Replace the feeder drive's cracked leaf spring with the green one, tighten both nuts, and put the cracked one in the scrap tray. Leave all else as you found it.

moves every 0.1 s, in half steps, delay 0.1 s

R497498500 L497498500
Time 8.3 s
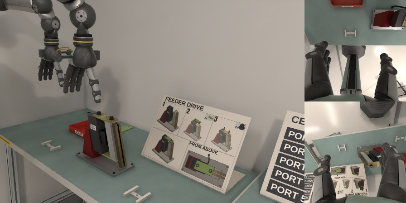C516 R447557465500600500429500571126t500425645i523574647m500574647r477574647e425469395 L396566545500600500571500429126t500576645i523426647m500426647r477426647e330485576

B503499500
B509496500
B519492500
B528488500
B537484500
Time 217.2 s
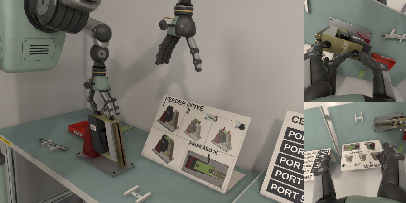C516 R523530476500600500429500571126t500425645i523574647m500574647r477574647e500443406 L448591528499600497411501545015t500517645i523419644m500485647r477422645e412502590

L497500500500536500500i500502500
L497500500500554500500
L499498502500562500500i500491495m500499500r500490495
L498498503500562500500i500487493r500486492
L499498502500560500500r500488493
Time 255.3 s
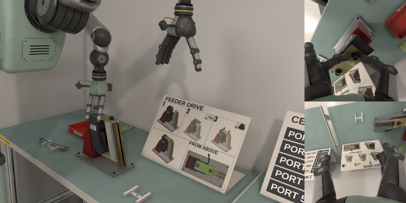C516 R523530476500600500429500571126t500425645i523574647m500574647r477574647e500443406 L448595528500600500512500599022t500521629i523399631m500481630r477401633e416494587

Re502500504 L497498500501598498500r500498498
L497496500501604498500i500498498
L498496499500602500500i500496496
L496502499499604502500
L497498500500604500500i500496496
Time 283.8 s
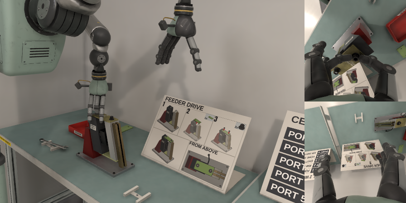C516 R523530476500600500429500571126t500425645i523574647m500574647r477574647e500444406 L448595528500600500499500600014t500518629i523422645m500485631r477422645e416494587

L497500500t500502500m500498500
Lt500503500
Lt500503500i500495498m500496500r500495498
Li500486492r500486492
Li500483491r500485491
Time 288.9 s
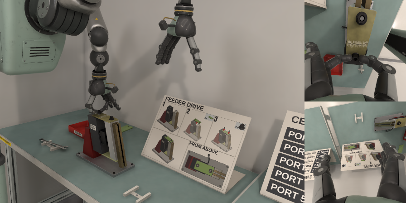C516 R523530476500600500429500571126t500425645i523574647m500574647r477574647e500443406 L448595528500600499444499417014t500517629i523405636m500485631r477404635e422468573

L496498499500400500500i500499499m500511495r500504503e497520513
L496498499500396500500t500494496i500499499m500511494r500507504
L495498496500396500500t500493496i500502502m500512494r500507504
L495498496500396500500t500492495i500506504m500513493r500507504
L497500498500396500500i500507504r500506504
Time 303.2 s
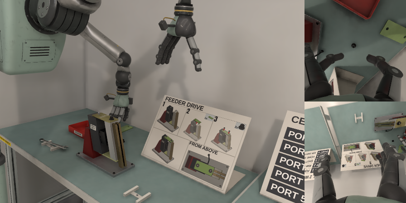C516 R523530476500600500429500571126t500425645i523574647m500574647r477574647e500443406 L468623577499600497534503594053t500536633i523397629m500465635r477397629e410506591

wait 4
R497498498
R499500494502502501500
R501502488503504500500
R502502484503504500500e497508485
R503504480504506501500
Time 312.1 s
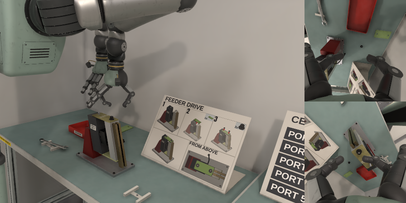C516 R467582512500600500403500474041t500465633i523602629m500523630r477602629e519479471 L443582574501600500557499582053t500536633i523397629m500465635r477397629e385476603

R487518507t500508498 L443478469500508500500
R485520506t500506500m500498500 L440482463500508500500
R487516507t500506501 L441484462499508502500
R488516506500502500500t500503500m500498499 L445490463499508502500e480490502
R494514505t500504499i500497502m500494497r500497502 L454492472500506500500
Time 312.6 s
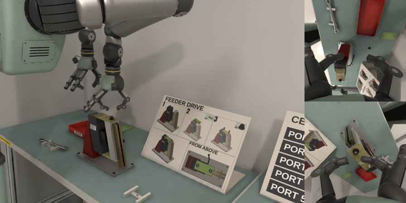C516 R464587515500600499403500475028t500475629i523602629m500520631r477602629e517482478 L428577565501600500563499577053t500536633i523397629m500465635r477397629e376472605

R496510502t500501500i500501500m500501500r500501500 L466496479500504500500
R496504499m500500501 L479498484
Rt500502501m500503502 L492498491
R498500499
Rt500502500
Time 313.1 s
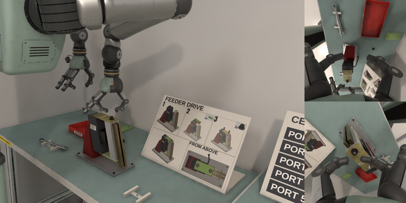C516 R463589516500600499403500476024t500477629i523603629m500519631r477603629e516484480 L421576561501600500565499576053t500536633i523397629m500465635r477397629e373471606

hold
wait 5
R501498496
hold
hold
hold
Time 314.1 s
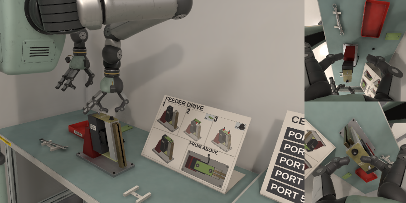C516 R463589515500600499403500476024t500478629i523603629m500520631r477603629e516484479 L421576561501600500565499576053t500536633i523397629m500465635r477397629e373471606

R500502497 L500500497
R500504497
R500506497 L500498497
R500508497
R500510497
R500510497
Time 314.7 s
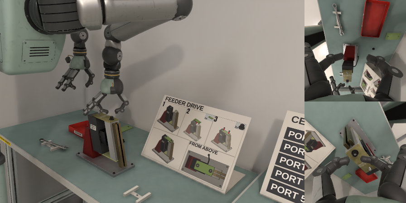C516 R463590515500600499403500476024t500478629i523603629m500520631r477603629e517485479 L422576561501600500565499576053t500536633i523397629m500465635r477397629e374471606

R500512497
R500512497
R500510497
R500508497
R500510497
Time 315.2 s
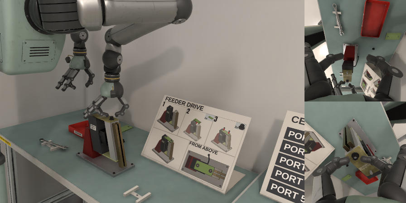C516 R463594515500600499403500476024t500478629i523603629m500520631r477603629e517487480 L422576561501600500565499576053t500536633i523397629m500465635r477397629e374471606

R500510497
R501508498
R500506500
hold
hold
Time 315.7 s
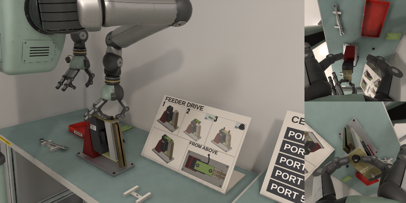C516 R464596515500600499403500476024t500478629i523603629m500520631r477603629e517489480 L422576561501600500565499576053t500536633i523397629m500465635r477397629e374471606

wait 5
R497500498t500502500m500497500
R496500499t500505500m500495500
R496500499m500495500
Rt500504500m500495500
Rt500504500
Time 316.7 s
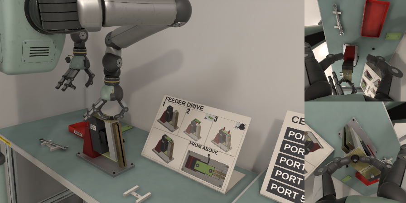C516 R463597515500600499403500476017t500481629i523603629m500516631r477603629e517490481 L421576561501600500565499576053t500536633i523397629m500465635r477397629e374471606

Rt500500499m500496498
Rt500501498i500497503m500495497r500497503
Rt500503498i500495504m500493497r500495504
Ri500495505r500495505
hold
R500500497501496498500t500504498i500495504m500493497r500495504
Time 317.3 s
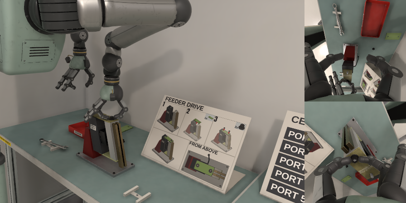C516 R463597515500600499403500476015t500482629i523599632m500514630r477599632e516490481 L421576561501600500565499576053t500536633i523397629m500465635r477397629e374471606

R501500498501476498500i500496503m500492496r500496503
R501500498500452500500t500505497m500491496
R500500497499428502500i500496502m500490495r500496502e498486503
R501500496500408500500t500506497i500496503m500489495r500496503
R502500497500400500500t500507496i500494504m500489494r500494504
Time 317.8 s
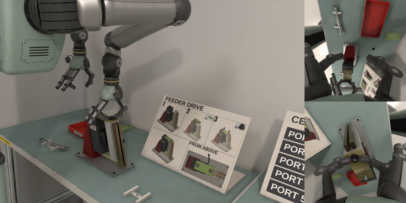C516 R463597515501600500416500445015t500482629i523594636m500514630r477594636e516488481 L421576561501600500565499576053t500536633i523397629m500465635r477397629e374471606

R502500497498398499500i500493504m500488494r500493504
R501500498498396499500e494484508
R501500498500396500500t500508496i500495503m500486493r500495503
R501500498500398500500i500494503m500485492r500494503
R501500498500398500500i500494503r500494503e492482507 L500498497
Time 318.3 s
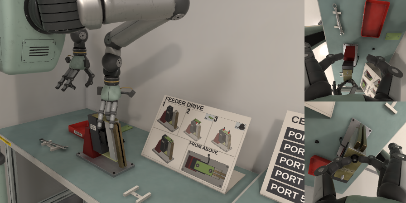C516 R463597515501600500496500400014t500482629i523585641m500514630r477585641e515484483 L421576561501600500565499576053t500536633i523397629m500465635r477397629e374471606

R500500500500398500500
R500500500498398499500i500497501r500497501
R500500500498398499500i500498501m500486493r500498501
R500502500499398502500e491484508
R500502500499400502500
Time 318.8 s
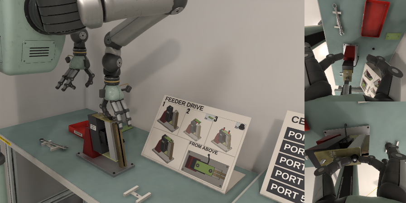C516 R464596515501600500580499440014t500482629i523579644m500514631r477579644e513480485 L421576561501600500565499576053t500536633i523397629m500465635r477397629e374471606

R499502502500398500500
R499502502500398500500e502508501
R498502499500400500500
R498502499500416500500
R498502499500438500500
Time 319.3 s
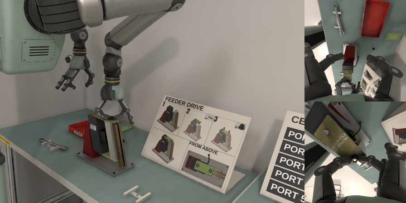C516 R464596515501600500596499529014t500482629i523578645m500514631r477578645e512478485 L421576561501600500565499576053t500536633i523397629m500465635r477397629e374471606

R500500497500466500500
hold
R500502497i500499500m500487493r500499500
hold
Rt500507496
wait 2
R500498497500500500500
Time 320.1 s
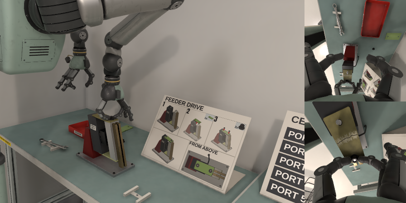C516 R464596515501600500583499556014t500482629i523577645m500514631r477577645e511476486 L421576561501600500565499576053t500536633i523397629m500465635r477397629e374471606

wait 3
Rt500505497m500492496
Rt500501500m500499500
Rt500499500m500501500
hold
Rt500498500m500502500
R498500499t500497500i500506497m500504500r500506497
Ri500513493m500504500r500515492
Rt500499500i500518490r500515492
Ri500515491r500518489
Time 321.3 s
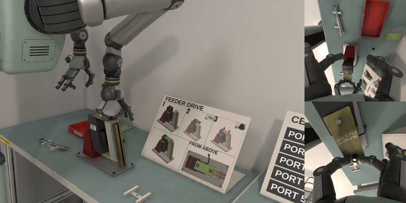C516 R464596515501600500583499556020t500480629i523582643m500517631r477582643e511477486 L421576561501600500565499576053t500536633i523397629m500465635r477397629e374471606

Ri500510493r500513491
R500498497500510500500i500509493r500509493
R497500498500530500500
R497500498500556500500
R500500497500580500500r500503497
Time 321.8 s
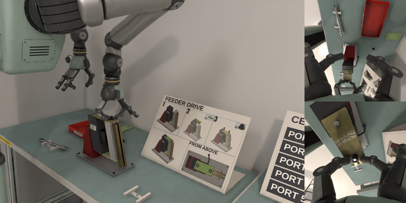C516 R464596515501600500588499547022t500479629i523600631m500519631r477600631e512477486 L421576561501600500565499576053t500536633i523397629m500465635r477397629e374471606

R500498497501596498500i500501499
R498500496501602498500e506514495
R500500497502602501500
R498498499502600501500
R498498499501600498500
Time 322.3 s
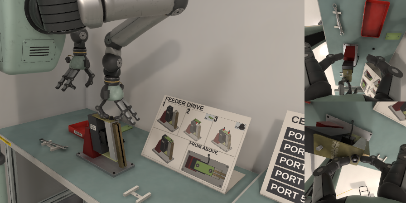C516 R464597515501600500593499464022t500479629i523602629m500519631r477600632e514481483 L421576561501600500565499576053t500536633i523397629m500465635r477397629e374471606

R498498499501602498500e503512500
R497500498500602500500
R498500499500602500500
R500500497500602500500
R498500496503602500500e505512494
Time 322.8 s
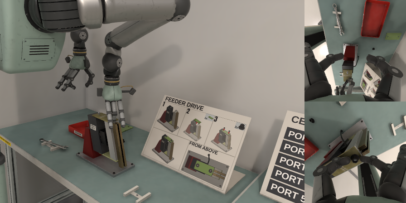C516 R463597515501600500524499403022t500479629i523602629m500519631r477600632e515486482 L421576561501600500565499576053t500536633i523397629m500465635r477397629e374471606

R497500498501600498500
R497500498500602500500
R498500499500604500500
R500498500501602498500e502512494
R498498499501594498500
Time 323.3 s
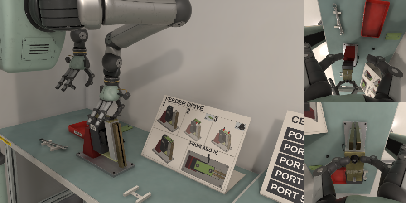C516 R463597515501600500434500425021t500479629i523602629m500519631r477600632e517490480 L421576561501600500565499576053t500536633i523397629m500465635r477397629e374470606

R498498499500576500500
R500498500502554501500
R500500497500526500500
hold
hold
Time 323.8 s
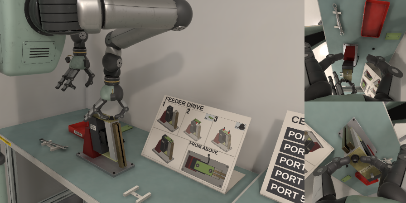C516 R463597515501600500403501476021t500479629i523602629m500519631r477600632e517493479 L421576561501600500565499576053t500536633i523397629m500465635r477397629e373471605

Rt500501500m500499500r500503497
Rt500505500m500495500
hold
Rm500495500
Rt500499500m500499500r500503497
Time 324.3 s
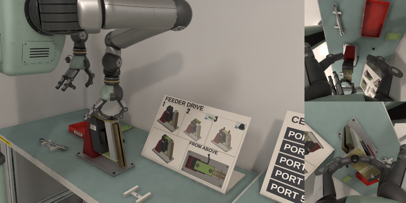C516 R463596515501600499403501476015t500483629i523602629m500516631r477600632e517493480 L421576561501600500565499576053t500536633i523397629m500465635r477397629e373471605

Rt500502498i500498502m500494497r500502498
R500500497500498500500i500496504r500501499
R500500497500480500500t500503498i500495504m500494497r500500499
R500500497500458500500i500495504r500500499
R498500499500432500500t500504498i500497502m500494497r500500499
R498500499500410500500i500495503m500493497r500501499
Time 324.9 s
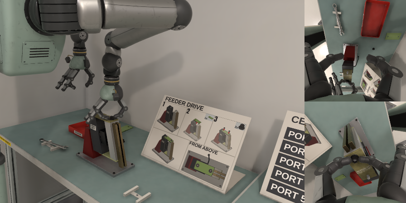C516 R463596515501600499411500455015t500482629i523597634m500515630r477596635e517492480 L421576561501600500565499576053t500536633i523397629m500465635r477397629e373471605

R500500497500402500500t500505498i500495504m500492497r500501499e498484503
R500500497500398500500t500505497i500495504m500491496
R500500497500398500500t500506497i500495503m500490496r500501499
R500500500500398500500i500496503m500489495r500501499
R500500500500398500500t500507496i500496502r500501499e494482508
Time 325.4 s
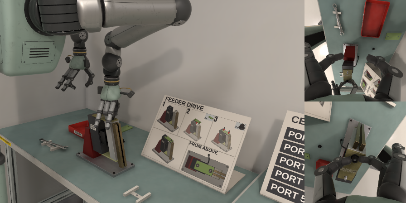C516 R463596515501600500483500401015t500482629i523590639m500515630r477592638e516489481 L421576561501600500565499576053t500536633i523397629m500465635r477397629e373471605

R498500499498398499500i500495503m500488494r500501499
R498500499498396499500t500508496i500496502m500487494r500501499
R498500499499398502500i500495503m500486493
R498500499499398502500t500509495i500495503r500502499
R498500499500398500500i500494503r500502499e492482507
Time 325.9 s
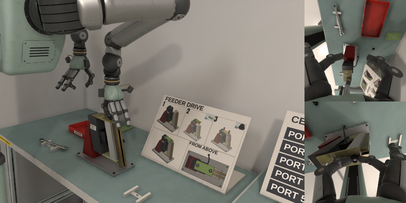C516 R464596515501600500571499429014t500483629i523584642m500515631r477588641e515485482 L421576561501600500565499576053t500536633i523397629m500465635r477397629e374471605

R498500499500398500500
R498500499500396500500i500497501r500501499
R498500499500398500500i500498501
R498498499500398500500t500508496
R498500499500414500500r500497502e491484508
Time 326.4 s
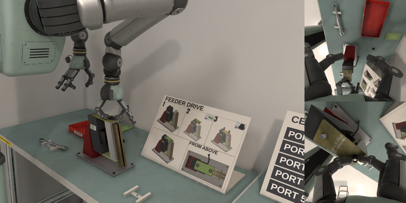C516 R464596515501600500598499517014t500483629i523579645m500515631r477589640e513481484 L421576561501600500565499576053t500536633i523397629m500465635r477397629e373471605

R500500497500434500500
R500500497500460500500
Ri500499500m500487493
Rr500500499
R500500497500500500500m500488494r500501499
